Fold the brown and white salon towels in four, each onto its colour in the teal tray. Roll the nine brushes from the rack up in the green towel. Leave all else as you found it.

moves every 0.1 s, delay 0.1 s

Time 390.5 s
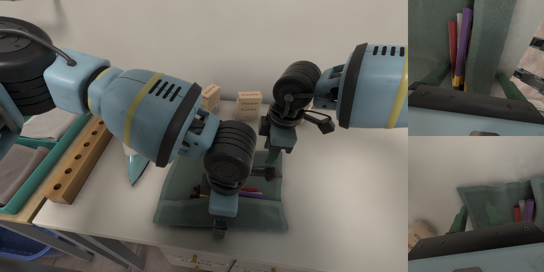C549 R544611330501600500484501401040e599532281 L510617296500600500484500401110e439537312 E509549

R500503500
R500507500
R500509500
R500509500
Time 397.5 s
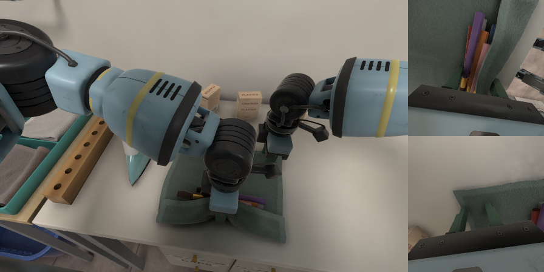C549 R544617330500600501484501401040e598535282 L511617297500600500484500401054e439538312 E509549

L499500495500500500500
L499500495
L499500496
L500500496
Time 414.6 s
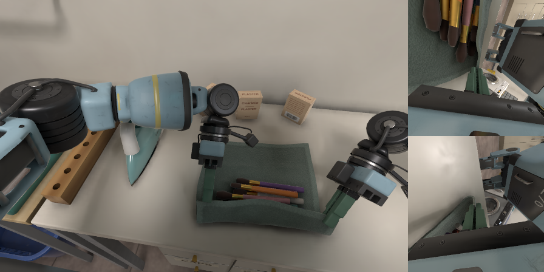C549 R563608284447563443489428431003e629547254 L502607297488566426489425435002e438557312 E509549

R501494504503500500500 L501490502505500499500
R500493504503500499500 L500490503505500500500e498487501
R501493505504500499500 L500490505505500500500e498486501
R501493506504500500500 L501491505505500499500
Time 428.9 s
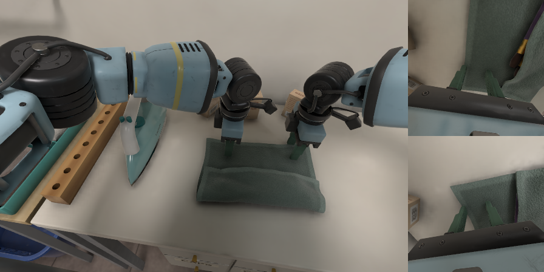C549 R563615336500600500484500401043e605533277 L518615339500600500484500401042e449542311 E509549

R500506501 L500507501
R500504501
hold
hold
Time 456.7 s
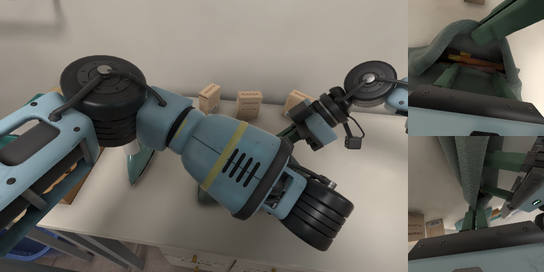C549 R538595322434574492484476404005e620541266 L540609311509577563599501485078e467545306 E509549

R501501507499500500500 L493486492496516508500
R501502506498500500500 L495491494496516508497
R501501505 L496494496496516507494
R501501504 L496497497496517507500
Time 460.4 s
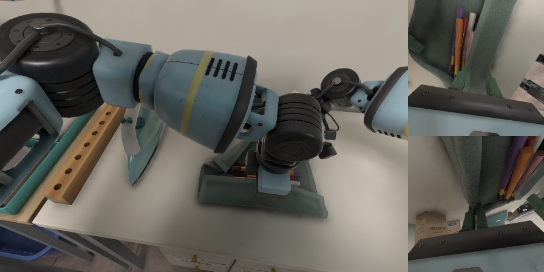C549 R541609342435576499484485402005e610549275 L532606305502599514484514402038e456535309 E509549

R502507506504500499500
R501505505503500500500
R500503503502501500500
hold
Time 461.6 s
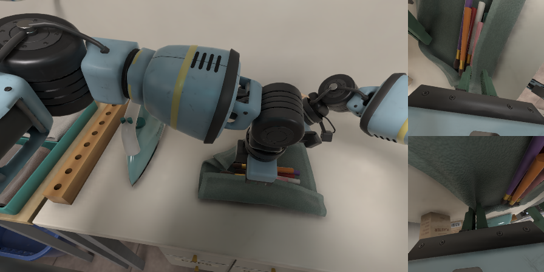C549 R541612344435576503484490402005e610551275 L527605313503599514484514402015e451536311 E509549

L487501519500500501496
L486501520
L484502522500500500497
L483505522
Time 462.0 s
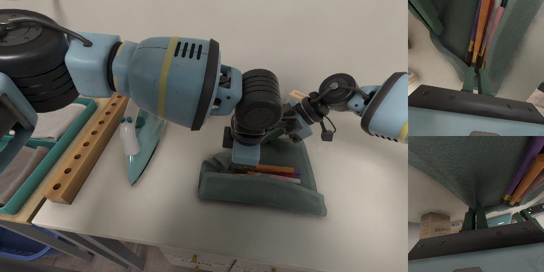C549 R541612344435576503484490402005e610551275 L521605321502599513484514402004e445535311 E509549

L484507521500500500495
L488507516
L492508511
L496509506
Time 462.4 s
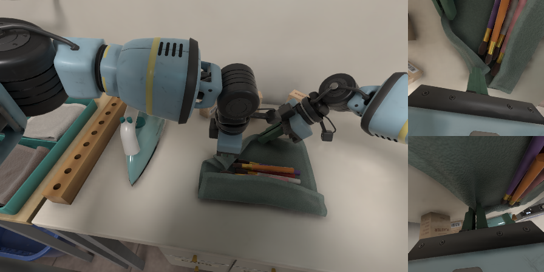C549 R541612344435576503484490402005e610551275 L515608329502599513484513402000e440537312 E509549

L498511503
L499512501
L500512500
L500509500
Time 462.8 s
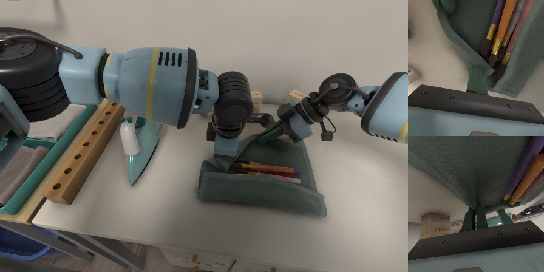C549 R541612344435576503484490402005e610551275 L514613330502599513484513402000e439540312 E509549

L500507501
L499505504
L498503507e500499500
L497503510
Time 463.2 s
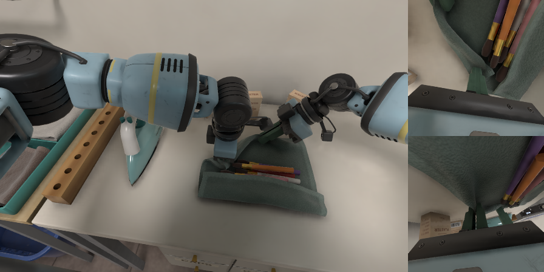C549 R541612344435576503484490402005e610551275 L514615331502599513484513402000e439542313 E509549

L496503513
L495503514
L496503515
L497504514
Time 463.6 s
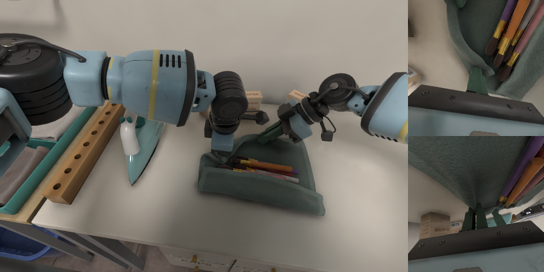C549 R541612344435576503484490402005e610551275 L513615337502599513484513402000e439542313 E509549

L498504513
L499504513
L499504513
L500504513
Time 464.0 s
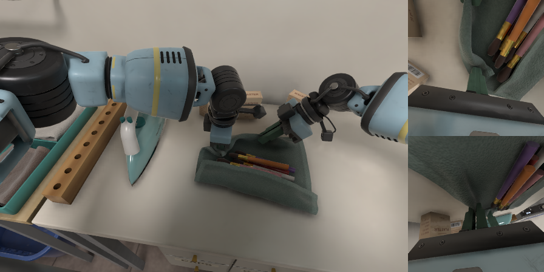C549 R541612344435576503484491402005e610551275 L513616342502599513484513402000e440543313 E509549

L500505513
L500505512
L501505512
L501505512
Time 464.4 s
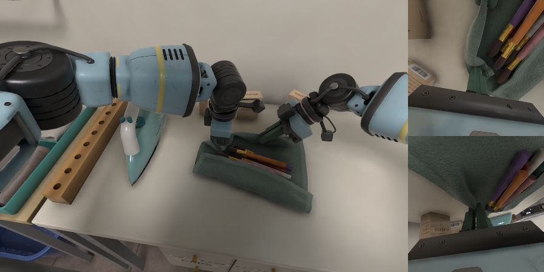C549 R541612344435576503484491402005e610551275 L513616347502599513484513402000e441544313 E509549

L501505512
L501505512e507501499
L501505511
L501505508
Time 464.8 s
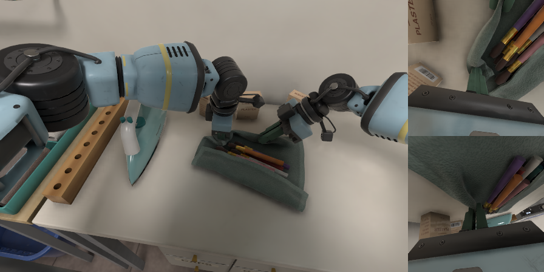C549 R541612344435576503484491402005e610551275 L514616351502599513484513402000e444545312 E509549

hold
hold
L499505501
R500500501500500500514
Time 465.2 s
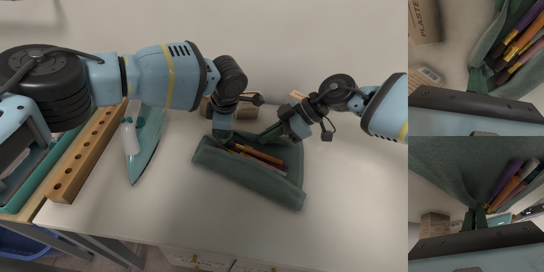C549 R541612344435576503484491402005e610551275 L514616352502599513484513402000e446545312 E509549

R500500502500500500504 L499504501
R500500503501500500503 L499502501
R500501502502500499500 L500500501
R500500502502500499514 L500497501
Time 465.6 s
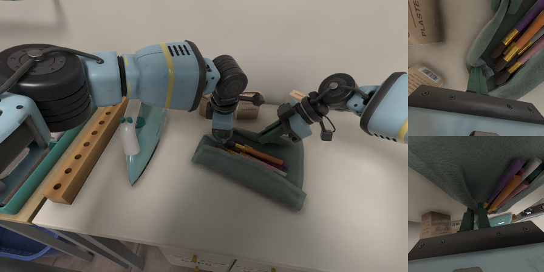C549 R541612344435576504484491402016e610551275 L514616352502599513484513402000e445545312 E509549

R501499502502500500500 L500494501
R501499501502500500508 L500492501
L500490500
R501498500501500499500 L500489499
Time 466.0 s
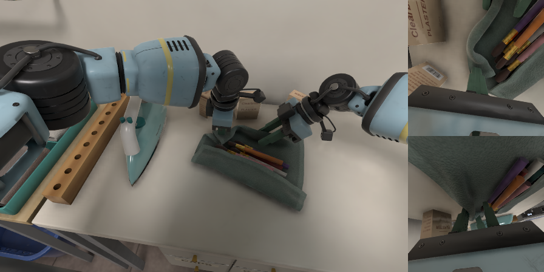C549 R541612345436576506484494401032e610551275 L514613353502599513484513402000e445544312 E509549

R505490499502500497500 L497486497
R509481497502500495500 L495483495
R513477494502500493500 L492483492
R514479490502500492493 L491487488500499500500e486487500
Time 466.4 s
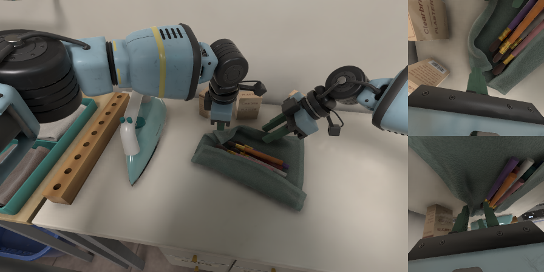C549 R544606344440580508483498401032e612547273 L513606351502599514484514402000e443540312 E509549

R513488484500499489500e509475490 L489493487499495500500
R512498476498499486488e505474493 L488498485497490500500
R510501467498500484500 L487500483496488500500
R508504457497500484493 L487503481495488500500
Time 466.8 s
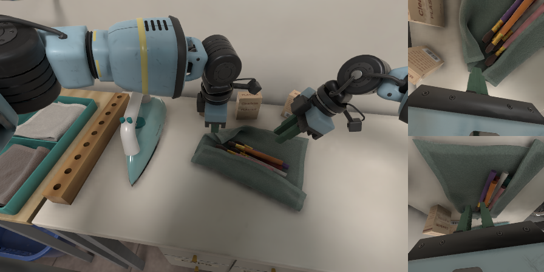C549 R550602335455589508484500401020e616536270 L508603345501599511494511401000e437536312 E509549

R507502452497500485500 L487501480496488499500
R506504450497500484496 L486502479496488500500
R505504453497500484500e499476493 L487503481496489500500
R504504457497500484493 L489503484496489500500
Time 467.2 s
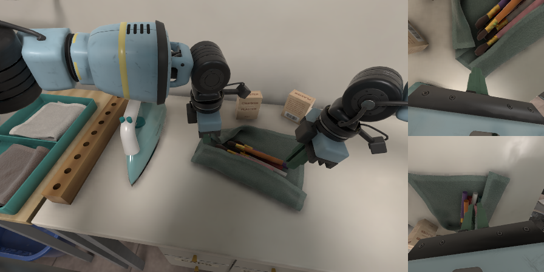C549 R552603315477597504484501401007e619526264 L502604336500600506512506401000e430536312 E509549

R503504466497499484500 L492504487496488500500
R503506476497499485500 L495505491496489500500
R502511487498500491500 L498510495497493500500
R501517493 L499515498
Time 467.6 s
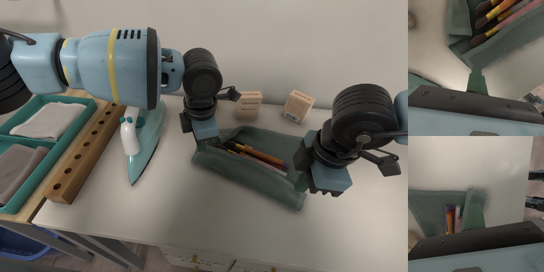C549 R554605301499600501484501401000e615518265 L499606331500600500528500404000e426537312 E509549

R500521497 L500518499e502506501
R500521499 L501518499
R500516500e500514505 L500515500
R500511500e502514503 L500511500
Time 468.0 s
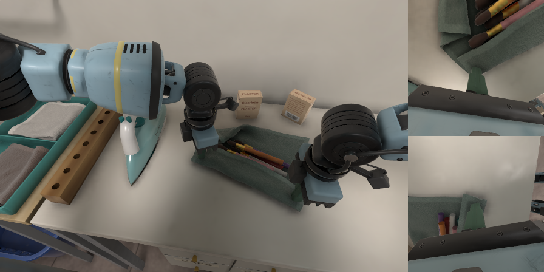C549 R554613300500600500484500401000e614522268 L499613330499600499529500404000e426539312 E509549

R500508500e501509502 L500507500
R500506500e500505501 L500506499
hold
hold
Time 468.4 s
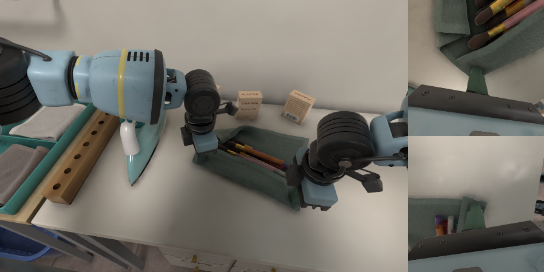C549 R554616300500600500484500401000e615525269 L499616331500600500529500404000e427541312 E509549

L500502500500500500500
hold
R501503500 L499502499
R503503498 L500503493
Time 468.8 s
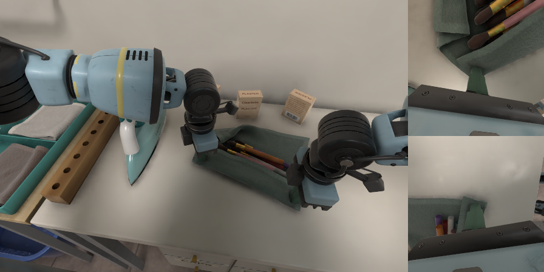C549 R554615300500600500484500401000e615525268 L499615330500600500529500404000e427541312 E509549

R504503495 L500503487
R506503494 L500502483
R506503493 L500502482
R506503493 L500502483
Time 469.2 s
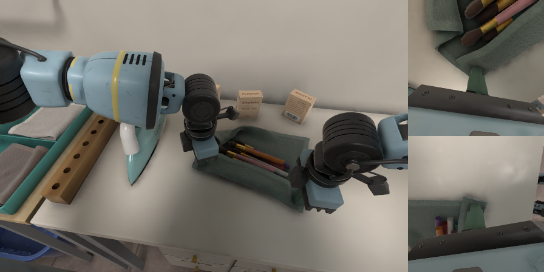C549 R555615299499600501484501401000e616525267 L499615325500600500529500404000e426541312 E509549

R506503493 L500502483
R507503493 L500502482e499497499
R507503493 L501502482e501497500
R506503493 L501502482e501498500
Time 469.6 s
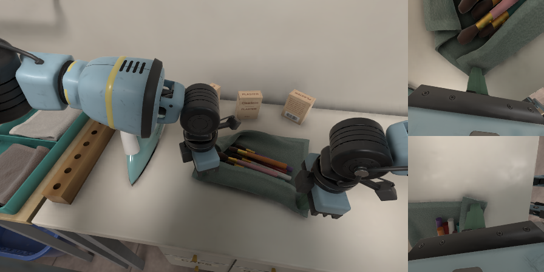C549 R558616297499600501484501401000e618526265 L499616318500600500529500404000e425541312 E509549

R506502493e508508494 L501502481
R506503493e508510494 L502502482
R506503493e507510494 L502502482
R506502493e507507494 L501502482
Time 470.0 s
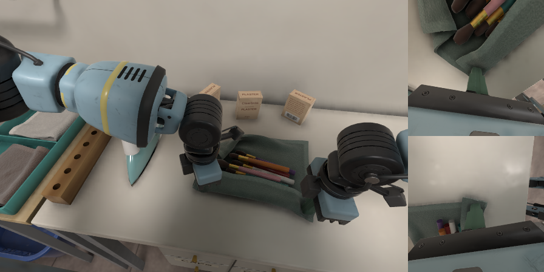C549 R559616294499600501484501401000e621527262 L500615311500600500529500404000e425539312 E509549

R507502493 L501502482
R506503493 L502502481
R505503493 L502503482
R504502495 L501502489
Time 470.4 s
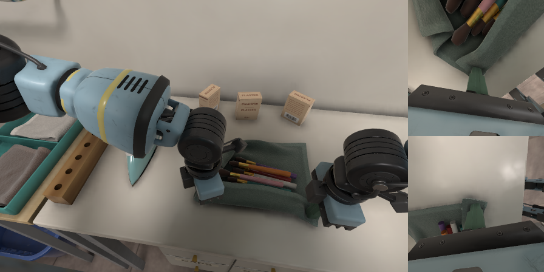C549 R562617292499600501484501401000e624530260 L500617303500600500529500404000e427540312 E509549

R502503497 L501502495
hold
hold
hold
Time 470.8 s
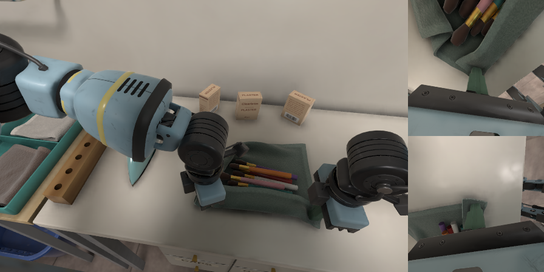C549 R562617291499600501484501401000e625531259 L501617302500600500529500404000e427540312 E509549

L500493500
L500484500
L501481502
L501482504500500500514
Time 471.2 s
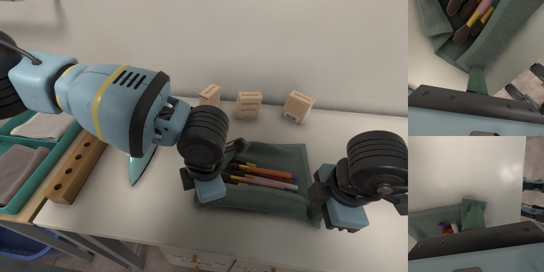C549 R562617291499600501484501401000e625531259 L501613302500600500529500404000e427539312 E509549

L503484509500500500507
L504486517500500500510
L505487526
L507488533500500500508
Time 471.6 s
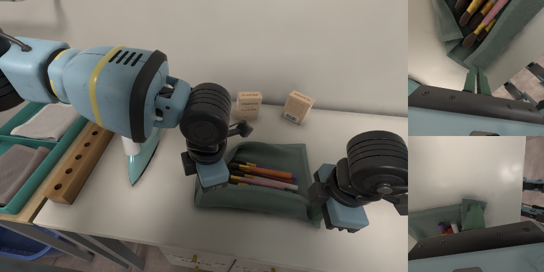C549 R562617291499600501484501401000e625531259 L502606307500600500529500404010e426535312 E509549

L508491535e508498501
Re499500501 L508494536500501500505e509498501
L506495533502506500500e509500501
L506496531504512500505e509498500
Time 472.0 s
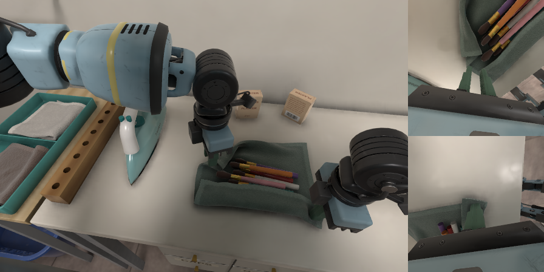C549 R562615290500600501484501401000e625530258 L505601322500600500527500404019e429534312 E509549

L506500529504515500500
L507498530504515500505
L506502527503515501500
L507499528504515500504
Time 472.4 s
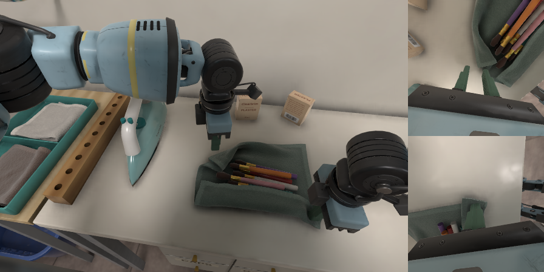C549 R562617291500600500484500401000e625530259 L508602335500600505505505400029e433535312 E509549

L506499528504514500500
L505499525503513500500
L503500516502509500500
hold
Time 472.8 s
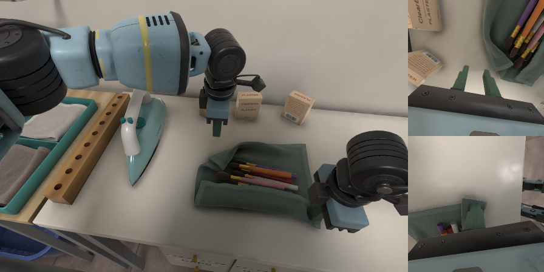C549 R562617291500600501484500401000e625530259 L510601346501600509485509402033e438537312 E509549

hold
L500500500
hold
hold
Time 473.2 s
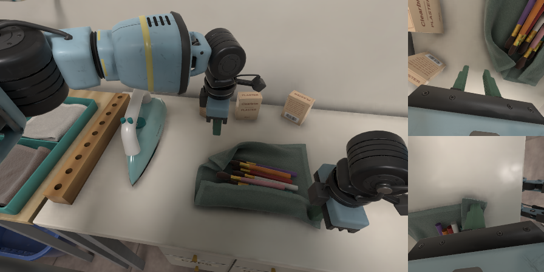C549 R562617291500600501484500401000e625530259 L510601346502600510484510402033e438537312 E509549

hold
hold
hold
hold
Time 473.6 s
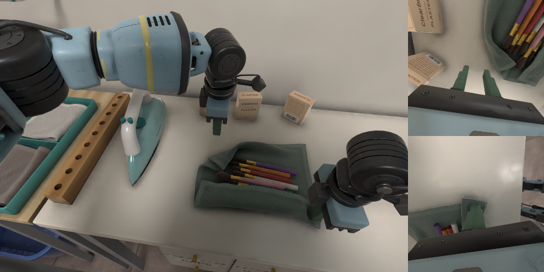C549 R562617291500600501484500401000e625530259 L510601346502600510484510402033e438537312 E509549

hold
L497504484500506500504e490497500
L493509469500511500507e482497500
L492511465500513500500e481500500
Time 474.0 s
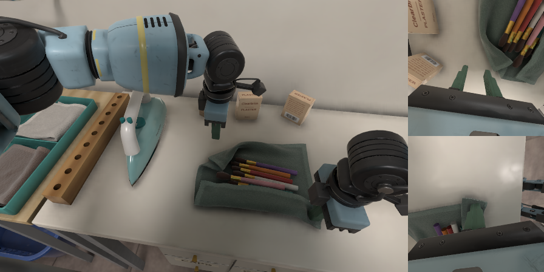C549 R562616291499600500484500401000e625529258 L509602341502600510478510403040e437536312 E509549

L493510468500514500503e484500499
L494511472500514500500
L496509478500514500503
L496513482500514500500
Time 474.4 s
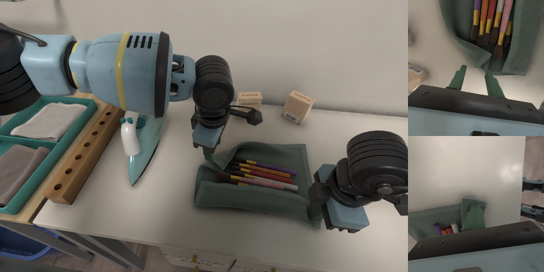C549 R562617291500600501484500401000e625530259 L506607329504599510459511410046e429537312 E509549

L498510489500513500500
L499512495
L500513498500502500500
L501513499
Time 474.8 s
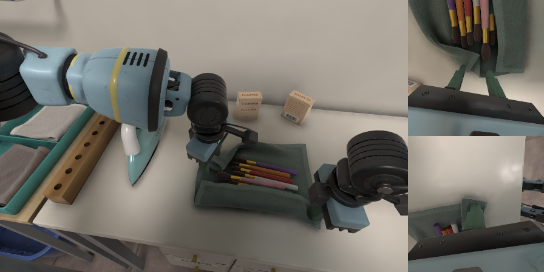C549 R562617291500600501484500401000e625530259 L505612324505599509446511416046e427539312 E509549

L500512500500500500504
L500510500
L500507500499499500500
L500504501499496500500
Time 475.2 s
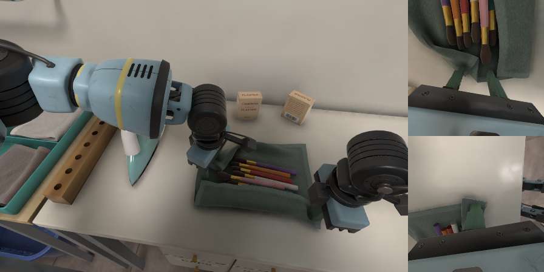C549 R562617291500600500484500401000e625530259 L505616324506599509446511416050e428542312 E509549

L500503502499494501507
L500503503498493501500
L500503504498493501505
L499503505498493501500
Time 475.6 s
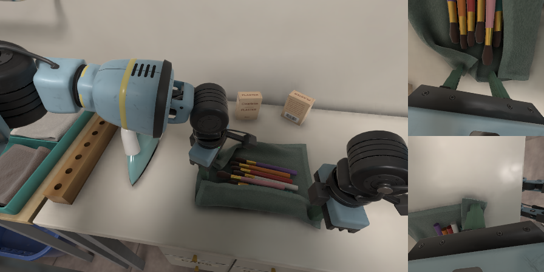C549 R562617291500600501484501401000e625530259 L505617325504600507453508412062e429543313 E509549

L499503505498492501505
L499503504498493501500e504499501
L499503504498494501506
L499502504498495501500
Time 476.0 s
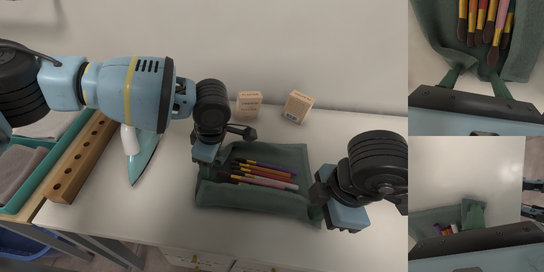C549 R562616291500600501484500401000e625529258 L505616326502600505462505407073e430542312 E509549

L499502504498495501506
L499502504499494501500
L500502504499494501507
L500502505499495500500
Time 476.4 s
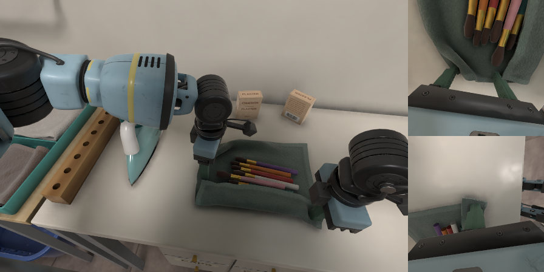C549 R562616291500600501484500401000e625529258 L505616328500600502470502405085e431543312 E509549

L499502506500496500508
L499502506500496500500
L499502505500495500507
L499502505500495500500
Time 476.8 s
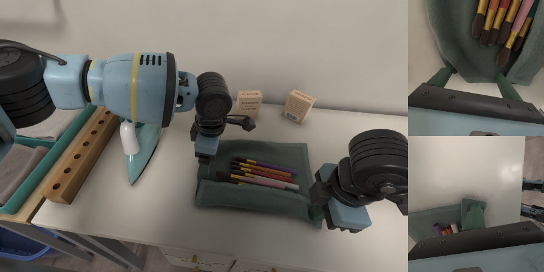C549 R562616291500600501484500401000e625529258 L504616330500600501476501403100e431543313 E509549

L499502505500496500508
L499502506500496500500
L499502505500496500500
L499502504500497500500
